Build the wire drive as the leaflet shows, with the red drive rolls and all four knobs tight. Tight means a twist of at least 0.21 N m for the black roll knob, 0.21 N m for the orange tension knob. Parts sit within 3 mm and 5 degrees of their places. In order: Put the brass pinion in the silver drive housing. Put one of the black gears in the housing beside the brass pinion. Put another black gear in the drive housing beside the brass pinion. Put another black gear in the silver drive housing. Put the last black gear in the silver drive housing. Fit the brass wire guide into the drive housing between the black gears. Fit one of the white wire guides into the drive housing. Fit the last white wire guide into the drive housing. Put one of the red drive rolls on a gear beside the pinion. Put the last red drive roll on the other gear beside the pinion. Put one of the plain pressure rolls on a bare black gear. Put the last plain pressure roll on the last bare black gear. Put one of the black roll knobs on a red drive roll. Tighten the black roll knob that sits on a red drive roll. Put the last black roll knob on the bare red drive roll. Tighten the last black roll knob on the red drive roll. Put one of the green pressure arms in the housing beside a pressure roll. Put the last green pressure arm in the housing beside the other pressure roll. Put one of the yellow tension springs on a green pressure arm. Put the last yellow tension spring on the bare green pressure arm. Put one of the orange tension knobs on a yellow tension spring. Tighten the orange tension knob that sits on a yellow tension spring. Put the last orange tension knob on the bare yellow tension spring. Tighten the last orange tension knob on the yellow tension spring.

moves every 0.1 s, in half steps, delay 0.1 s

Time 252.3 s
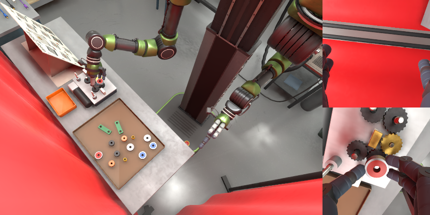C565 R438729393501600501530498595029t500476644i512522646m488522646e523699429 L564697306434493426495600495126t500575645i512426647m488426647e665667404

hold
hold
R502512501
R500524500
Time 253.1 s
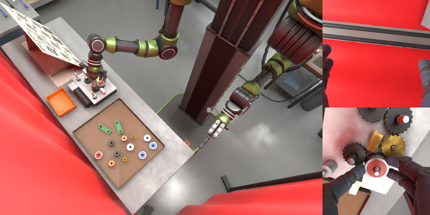C565 R439734393501600502530498595029t500476645i512522647m488522646e524699429 L564697306434493426495600495126t500575645i512426647m488426647e665667404

hold
hold
Rt500505498i500495498m500496499
Rt500502500i500498500m500499500
Rt500499500i500501500m500501500
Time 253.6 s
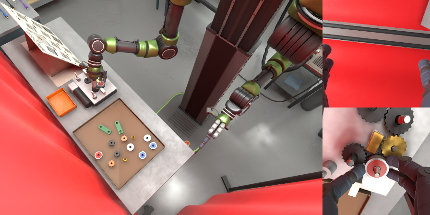C565 R439734393501600501530498595030t500475645i512522647m488522646e525699429 L564697306434493426495600495126t500575645i512426647m488426647e665667404

Rt500498500i500502500m500502500
R500500500t500497500i500503500m500503500
hold
Ri500503500m500502500
Ri500503500
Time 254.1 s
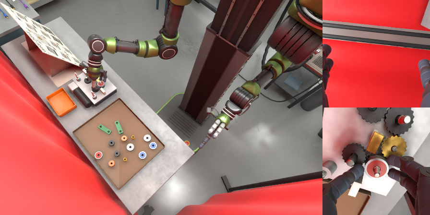C565 R438735393501600501530498595037t500472645i512527647m488526647e524699429 L564697306434493426495600495126t500575645i512426647m488426647e665667404

Rm500501500
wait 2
R502480501t500498500i500502500m500502500
R503456499500498500500
R500420494499492502500i500501500
R501402485499480504500
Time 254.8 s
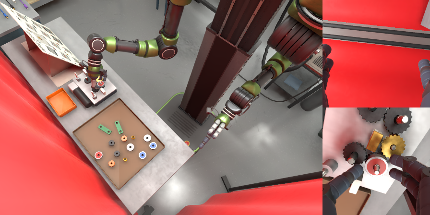C565 R439730393501600501530499595041t500471645i512529647m488528647e523699429 L564697306434493426495600495126t500575645i512426647m488426647e665667404

R504416465496450516500
R508446448494422530500
R511480434491402542500
R511496429492398546500
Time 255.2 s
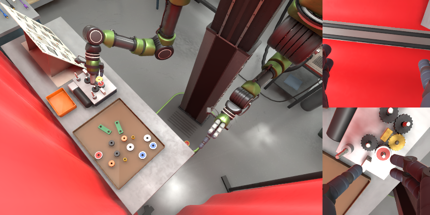C565 R439717386489599498499502600041t500470645i512529647m488528647e520699428 L564697306434493426495600495126t500575645i512426647m488426647e665667404

R511504429495396549500
R509508429501398551500
R510510427504398555500
R510510427509400557500
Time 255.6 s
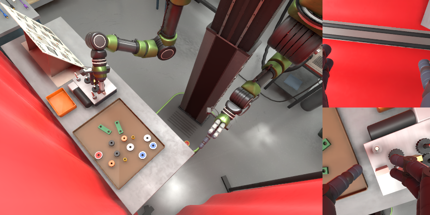C565 R440718374466592482441494581041t500470645i512529647m488528647e522699427 L564697306434493426495600495126t500575645i512426647m488426647e665667404

R508510426513400558500
R508510424517402559500
R508510424522404561500
R509510422526406563500
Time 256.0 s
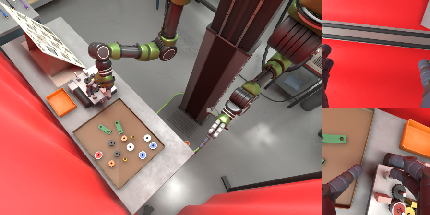C565 R441720360452580464413463534041t500470645i512529647m488528647e522699426 L564697306434493426495600495126t500575645i512426647m488426647e665667404

R507510422533408561500
R508508420538410559500
R506508419546410555500
R506508419549410552500
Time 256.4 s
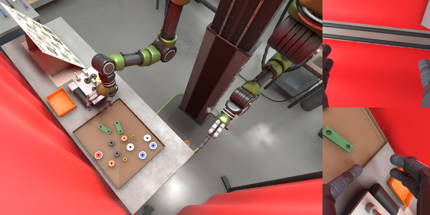C565 R442721346448570451430432478041t500470645i512529647m488528647e520699422 L564697306434493426495600495126t500575645i512426647m488426647e665667404

R506508419554410550500
R506506419556410546500
R506504419560410541500
R506504419562410533500
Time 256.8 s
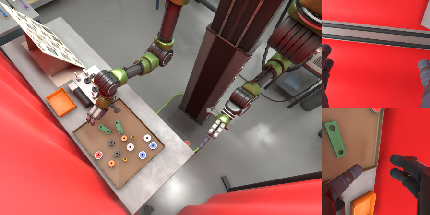C565 R443723332455572447477434429041t500470645i512529647m488528647e515696411 L564697306434493426495600495126t500575645i512426647m488426647e665667404

R505506421565410526500
R503506422567410520500
R502504424565408513500
R504504425564406506500
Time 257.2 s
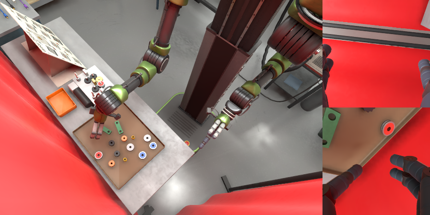C565 R444725318470585458531467411041t500470645i512529647m488528647e509690396 L564697306434493426495600495126t500575645i512426647m488426647e665667404

R503504429563406495500
R501506432565410485500
R501518439560414481500
R501532445547422481500
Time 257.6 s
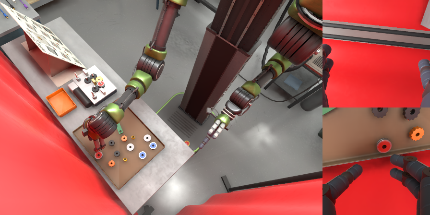C565 R444726306490598483575496434041t500470645i512529647m488528647e502678378 L564697306434493426495600495126t500575645i512426647m488426647e665667404

R503546463531444486500
R503548480513468492500
R504534495
hold
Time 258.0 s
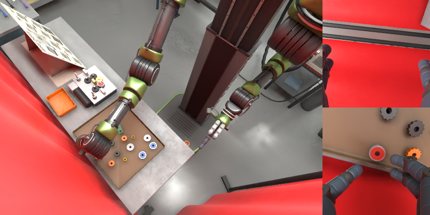C565 R445734300501600500592499460041t500470645i512529647m488528647e499670370 L564697305434493426495600495126t500575645i512426647m488426647e665667404

R501504503
hold
hold
hold
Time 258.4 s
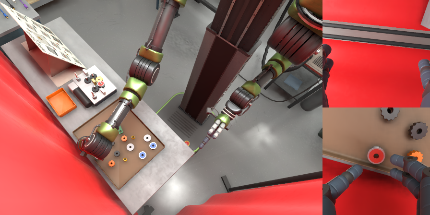C565 R445735300501600499592499461041t500470645i512529647m488528647e499671370 L564697306434493426495600495126t500575645i512426647m488426647e665667404

hold
R501496504
hold
hold
hold
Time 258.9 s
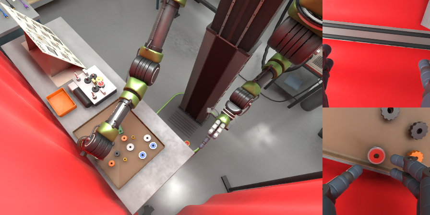C565 R445735300501600499592498461041t500470645i512529647m488528647e499671370 L564697306434493426495600495126t500575645i512426647m488426647e665667404

R499520502
R501540503
R501556504
R501556503
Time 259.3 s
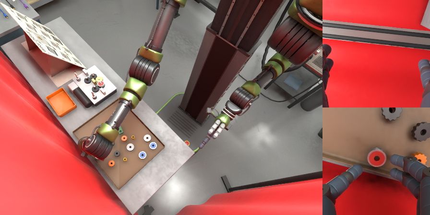C565 R445740300501600499592498461041t500470645i512529647m488528647e499670370 L564697306434493426495600495126t500575645i512426647m488426647e665667404

R501546503
R501534503
R501518503
R501508503
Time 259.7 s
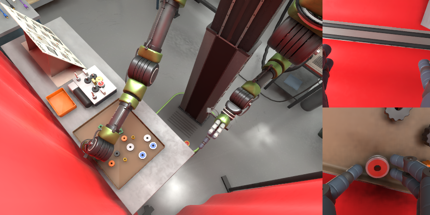C565 R445747300501600499592499461041t500470645i512529647m488528647e498668368 L564697306434493426495600495126t500575645i512426647m488426647e665667404

R501502503
hold
hold
Rt500503501i500495500m500496500
Rt500504501i500494500m500495500
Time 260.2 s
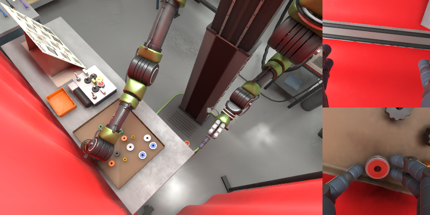C565 R445747300501600499592499461041t500471645i512528647m488528647e498668368 L564697306434493426495600495126t500575645i512426647m488426647e665667404

Rm500495500
Rt500506500i500494500m500495500
Rt500506500i500494500m500495500
Rt500506500i500494500m500495500
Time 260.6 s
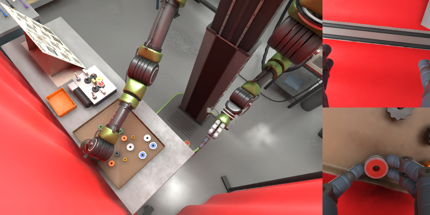C565 R444747300501600499592499461032t500474646i512522647m488523647e498668368 L564697306434493426495600495126t500575645i512426647m488426647e665667404

Rt500503499i500498499m500498499
Rt500507497i500496498m500496498
Rt500510496i500494497m500494498
hold
R503500503i500493498
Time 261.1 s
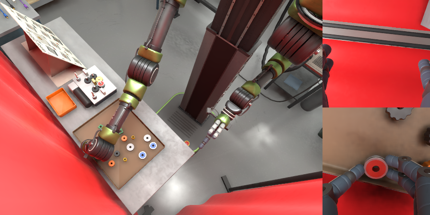C565 R444747300501600499592499461030t500475645i512521646m488522646e498668368 L564697306434493426495600495126t500575645i512426647m488426647e665667404

R503486503t500509498
R501468503
R500434500
R501404503
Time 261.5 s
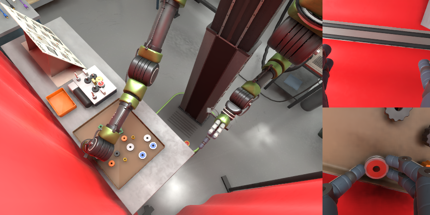C565 R445745300501600499592499461030t500475645i512522647m488522647e499670369 L564697306434493426495600495126t500575645i512426647m488426647e665667404

R500380506500502500500
R500372513495510502500
R497386533479534511500
R495410554459560519500
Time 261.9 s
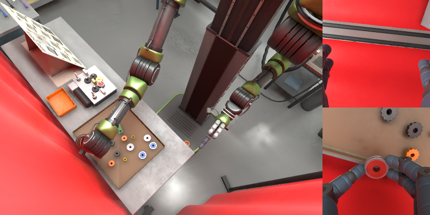C565 R445727301501600498591499459030t500475645i512522647m488522647e500672371 L564697306434493426495600495126t500575645i512426647m488426647e665667404

R496446571441578523500
R493474578430584523500
R493496585429590515500
R489502588430594504500
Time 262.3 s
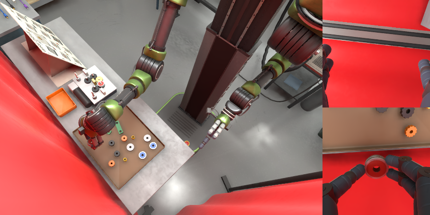C565 R443715311479592467565488425030t500475645i512522647m488522647e507688391 L564697306433493426495600495126t500575645i512426647m488426647e665667404

R488504591431596492500
R485504593430594483500
R487504595430594475500
R487502595433592467500
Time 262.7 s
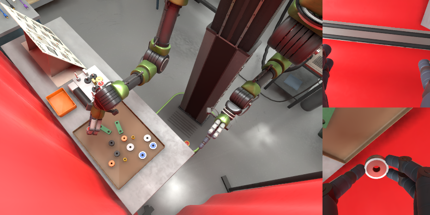C565 R440716326458575449515451414030t500475645i512522647m488522647e513695408 L564697306433493426495600495126t500575645i512426647m488426647e665667404

R486502597436592460500t500508498m500493498
R486502597437590456500
R485502599439590452500
R483502598442590449500
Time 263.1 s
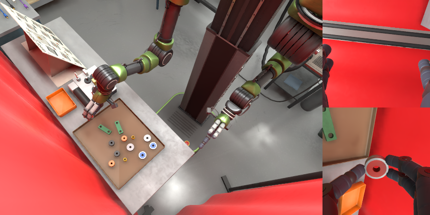C565 R438716343446566448460426447030t500475645i512522647m488522647e518698420 L564697306433493426495600495126t500575645i512426647m488426647e665667404

R484500596445592446500
R485500594451592442500
R485500594454594441500
R483498594458594440500
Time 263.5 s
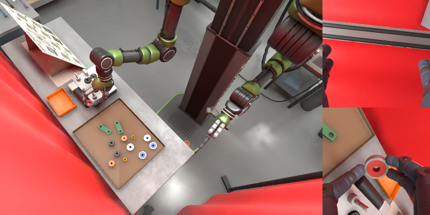C565 R435717360442569458422437504030t500475645i512522647m488522647e522699426 L564697306433493426495600495126t500575645i512426647m488426647e665667404

R484498592464596440500
R483498587469596438500
R482498585476598438500
R482500585480600439500
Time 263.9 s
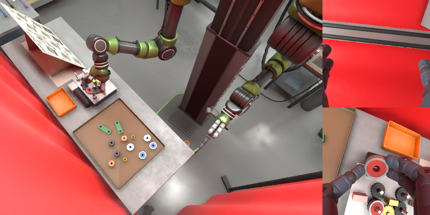C565 R432717376450582473424473560030t500475645i512522647m488522647e521699428 L564697306434493426495600495126t500575645i512426647m488426647e665667404

R482500585485602441500
R482500585489604443500
R483498583495604443500
R483502581500604442500
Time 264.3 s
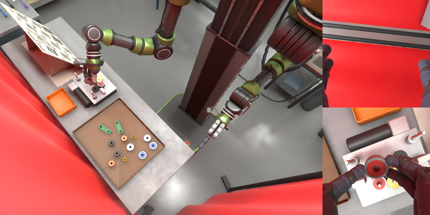C565 R429717391471595490469501595030t500475645i512522647m488522647e516699428 L564697306434493426495600495126t500575645i512426647m488426647e665667404

R483514575503600450500
R486530567504590459500
R491544548504564476500
R496548528502538488500
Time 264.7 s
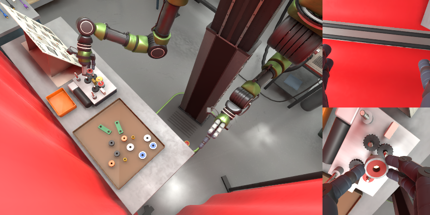C565 R426721404498600500527501596030t500475645i512522647m488522647e512698429 L564697306434493426495600495126t500575645i512426647m488426647e665667404

R500534513
hold
R502502501
hold
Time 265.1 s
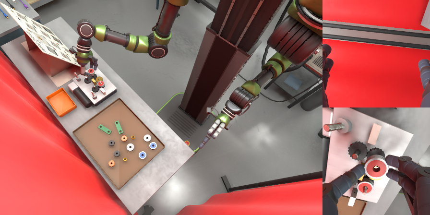C565 R426726406501600501537499593030t500475645i512522647m488522647e513698429 L564697306434493426495600495126t500575645i512426647m488426647e665667404

hold
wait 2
R503498497
hold
hold
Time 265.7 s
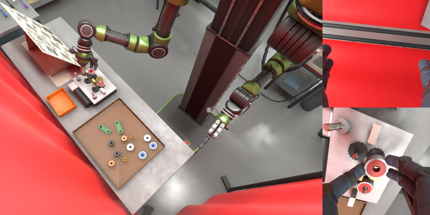C565 R426726406501600501537499593030t500475645i512522647m488522647e514698429 L564697306434493426495600495126t500575645i512426647m488426647e665667404

Rt500507499m500492497
hold
hold
R502504501501500498500
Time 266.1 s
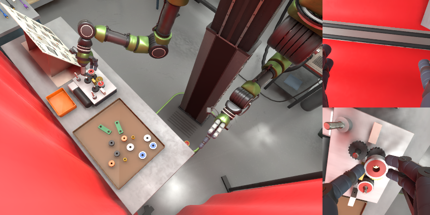C565 R426726406500600501537499593030t500474646i512521646m488521646e514698429 L564697306434493426495600495126t500575645i512426647m488426647e665667404

R502508501501500496500
R503514499
R503514499
hold
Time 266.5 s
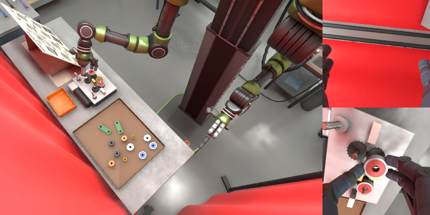C565 R426728406502600501537498593030t500474646i512521646m488521646e513698429 L564697306434493426495600495126t500575645i512426647m488426647e665667404

hold
hold
R502512501
R500524500
